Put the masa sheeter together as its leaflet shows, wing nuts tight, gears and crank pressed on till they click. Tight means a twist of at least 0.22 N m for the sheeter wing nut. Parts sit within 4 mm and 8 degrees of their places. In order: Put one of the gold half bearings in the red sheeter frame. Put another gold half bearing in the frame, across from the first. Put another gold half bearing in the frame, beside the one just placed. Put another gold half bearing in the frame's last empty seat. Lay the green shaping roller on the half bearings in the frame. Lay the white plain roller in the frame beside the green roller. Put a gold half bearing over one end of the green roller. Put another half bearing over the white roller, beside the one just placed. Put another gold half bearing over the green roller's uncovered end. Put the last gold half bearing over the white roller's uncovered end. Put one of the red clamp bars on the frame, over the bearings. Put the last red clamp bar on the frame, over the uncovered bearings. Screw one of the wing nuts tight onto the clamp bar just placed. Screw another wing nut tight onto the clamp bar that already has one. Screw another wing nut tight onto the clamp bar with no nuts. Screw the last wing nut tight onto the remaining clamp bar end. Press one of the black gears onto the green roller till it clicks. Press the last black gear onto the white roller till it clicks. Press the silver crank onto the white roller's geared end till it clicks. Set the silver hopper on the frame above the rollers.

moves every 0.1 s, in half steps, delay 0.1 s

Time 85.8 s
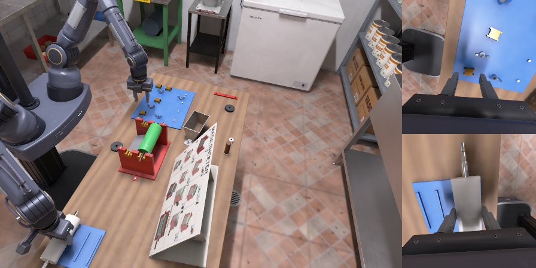C547 R405728334499600500403499524051e362614370 L449714498500600500600500491044e407602537

hold
hold
R500498500500500500500
hold
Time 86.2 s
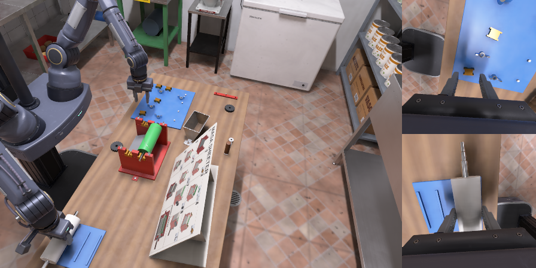C547 R405728334500600500403500524051e361614370 L449714498500600500600500491044e407602537

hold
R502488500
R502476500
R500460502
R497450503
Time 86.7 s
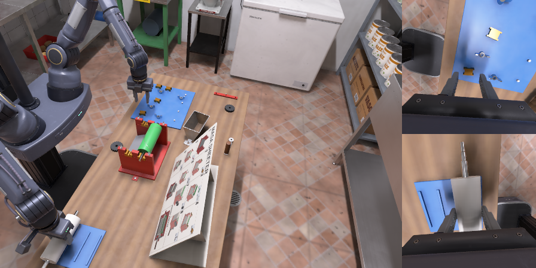C547 R405725334500600500403500524051e360612371 L449714497500600500600500491044e407602537

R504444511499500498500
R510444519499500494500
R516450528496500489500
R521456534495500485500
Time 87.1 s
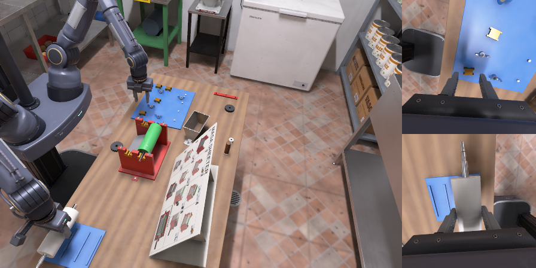C547 R407715337503600499403503524051e355606376 L449714498500600500600500491044e407602537

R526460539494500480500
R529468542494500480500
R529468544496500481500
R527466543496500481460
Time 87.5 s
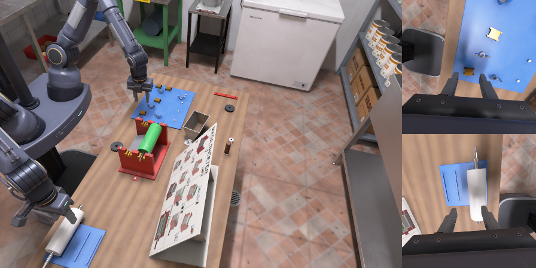C547 R413707345517598495404518523041e349600381 L449714498500600500600500491044e407602537

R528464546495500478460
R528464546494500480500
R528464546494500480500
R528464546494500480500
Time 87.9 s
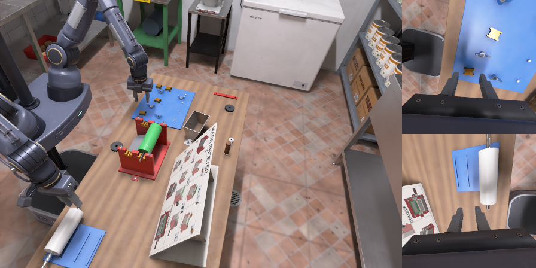C547 R419699355532595492408533523011e343596387 L449714498500600500600500491044e407602537

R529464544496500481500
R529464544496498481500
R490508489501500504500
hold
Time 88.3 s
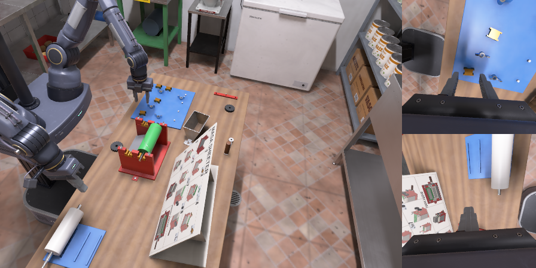C547 R424693363543589489413545521000e340594389 L449714498500600500600500491044e407602537

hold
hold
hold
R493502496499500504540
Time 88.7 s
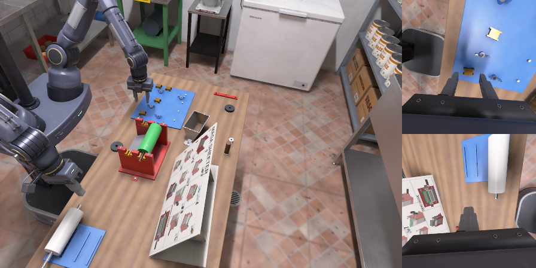C547 R422696359539592490411540522000e340595388 L449714498500600500600500491044e407602537

R488508489500500508540
R484514482504500511540
R477518476505500514540
R472520471504500517540
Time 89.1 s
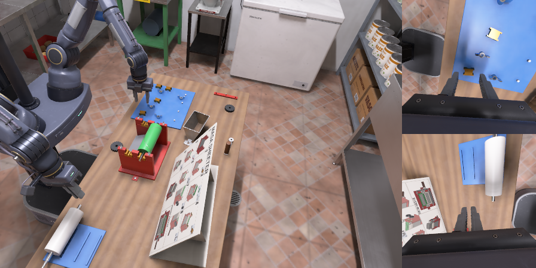C547 R419698356533594492409534523022e343596386 L449714498500600500600500491044e407602537

R471524468506500520540
R471524466506500520528
R471524468506500520500
R470522470504500519500
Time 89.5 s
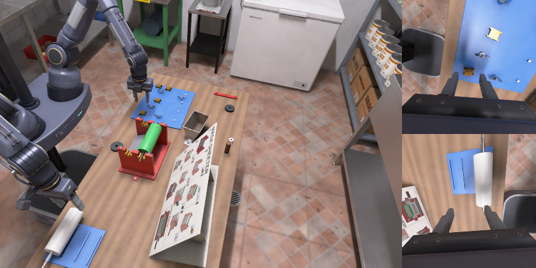C547 R414703349519598495405519524072e348600382 L449714498500600500600500491044e407602537

R469522468504500519500
R470522470506500520500
R474526473506500518500
R482534481503500513500
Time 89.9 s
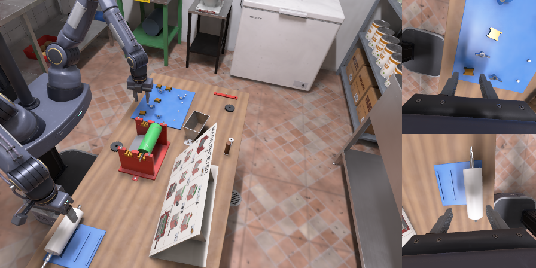C547 R407709342504600499403504524072e353604378 L449714498500600500600500491044e407602537

R490540489
R495542495
R496544499
R498546501
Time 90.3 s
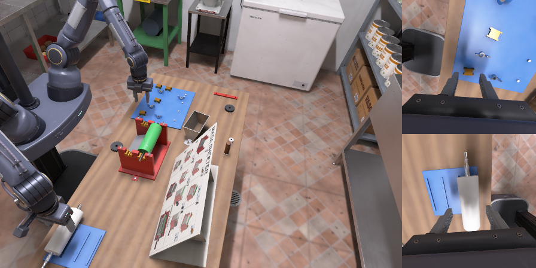C547 R406718340500600500403500524072e358608374 L449714498500600500600500491044e407602537

R498544501
R498538501
R498530500
R498524501
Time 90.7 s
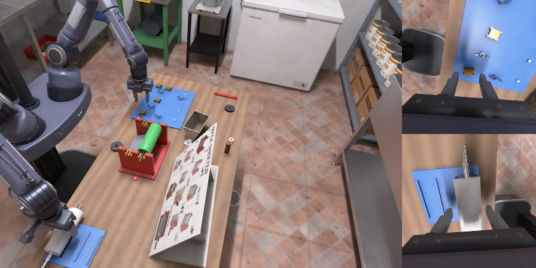C547 R406727340500600500403500524072e361612371 L449714498500600500600500491044e407602537

R500516502
hold
hold
hold
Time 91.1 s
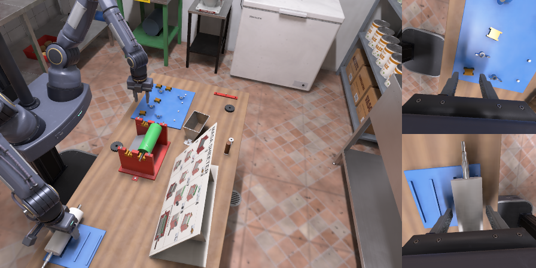C547 R406730340500600500403500524072e362613371 L449714498500600500600500491044e407602537

R498498500500500500460
R498498500500500500460
R500498502500500500460
hold
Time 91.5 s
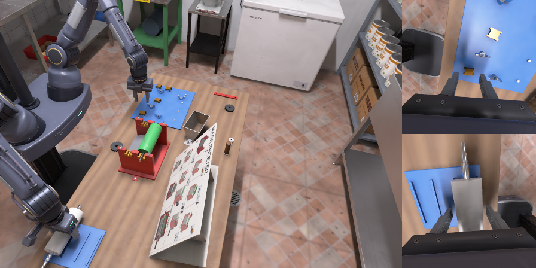C547 R406730340500600500403500524059e362614371 L449714498500600500600500491044e407602537

R500498502500500500460
R498498501500500500490
R498498501500500500490
R498498501500500500490
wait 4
R500490502
R500482502
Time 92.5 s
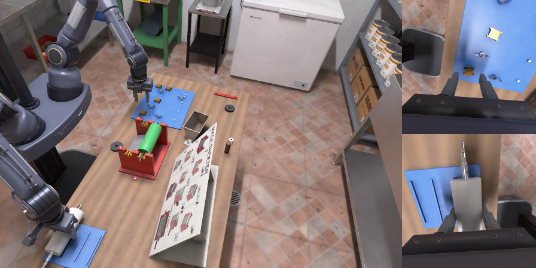C547 R405730340500600500403500524051e362613371 L449714498500600500600500491044e407602537

R500476502
R498476501
R498474501
R500474502
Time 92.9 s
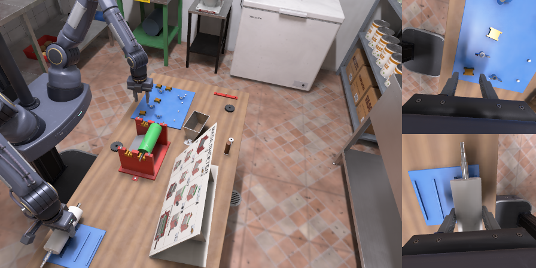C547 R405726340500600500403499524051e360611372 L449714498500600500600500491044e407602537

R500482502
hold
hold
R498494500499500496500
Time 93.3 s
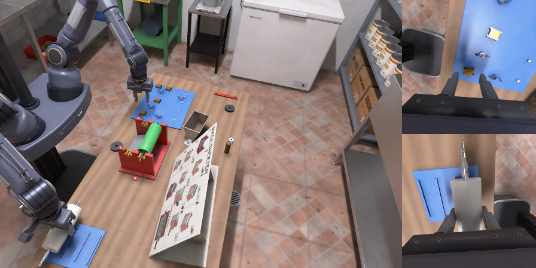C547 R405724340500600500403500524051e359610373 L449714498500600500600500491044e407602537

R500492500498500491500
R500488502497500487500
R501486502495500485500
R500486502496500483500
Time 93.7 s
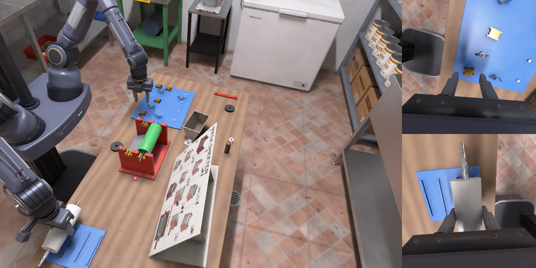C547 R406723340507600499403507524051e355608373 L449714498500600500600500491044e407602537

R500486500494500480500
R500486500494500480500
R502484500494500480500
R502484500495500478500
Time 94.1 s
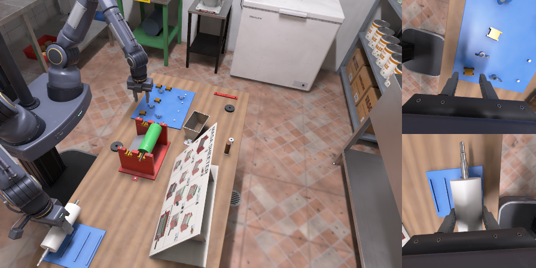C547 R406721340521598495405521523051e349606374 L449714498500600500600500491044e407602537

R501484502495500478500
R500484502494500480500
R500484502494500480500
R500484500496500483500
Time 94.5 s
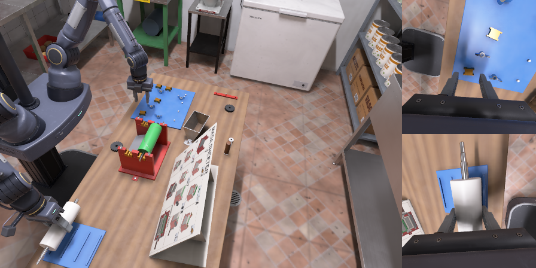C547 R407718340536593491410537522051e341604374 L449714498500600500600500491044e407602537

R500488500497500485500
R500490502498500489500
R500492502498500493500
R500492502
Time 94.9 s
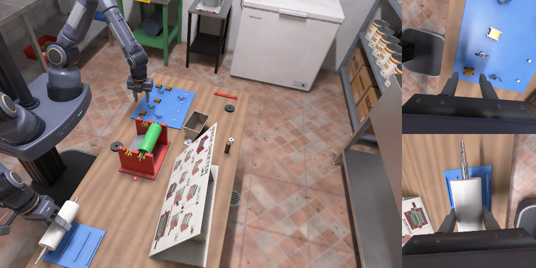C547 R407716339544589489414546521051e337605373 L449714498500600500600500491044e407602537

hold
hold
hold
R502492509499500498500
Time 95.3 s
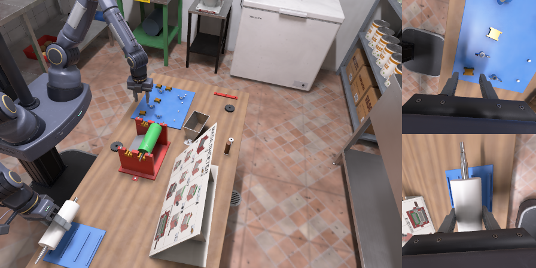C547 R407716339545589489414546521051e337604373 L449714498500600500600500491044e407602537

R507484514499500496500
R511476521499500494500
R516474527500500492500
R521468532498500491500
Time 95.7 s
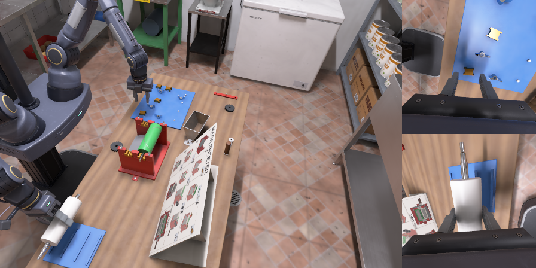C547 R410713343549587488416550521051e336603375 L449714498500600500600500491044e407602537

R521464532496500491500
R521464534498500491500
R523464532498500491500
R525462533498500491500
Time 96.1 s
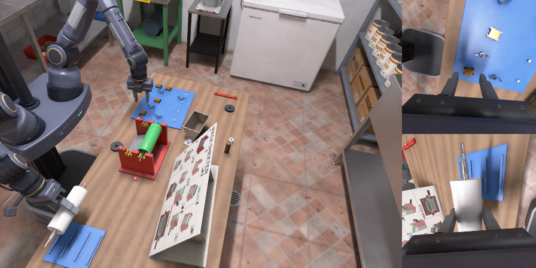C547 R415706350554583486419556520051e335599380 L449714498500600500600500491044e407602537

R523462532498500489500
R523462534498500489500
R523464534498498491500
R525464535496498491500
